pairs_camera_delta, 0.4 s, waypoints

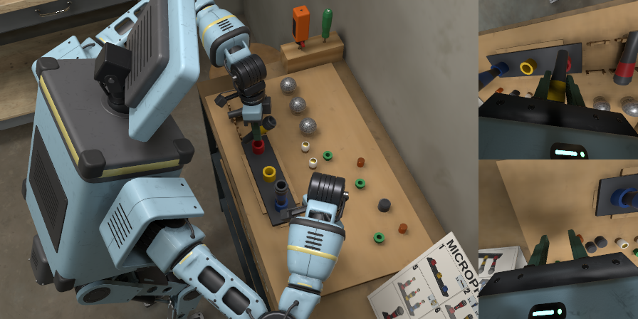R 195 181 1287, 6 56 83, -40 -75 53, 39. L 52 -77 1469, 14 68 72, 11 -74 67, 29. Base. Camera 1291, -6 -56 -83

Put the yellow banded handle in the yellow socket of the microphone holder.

R: position x=+0 y=+0 z=+0 | L: position x=+8 y=+34 z=-34 rotation rx=-1.6 ry=+24.2 rz=-5.6 grip=-29 | base forward=+0 left=+0 turn_left=+0.0
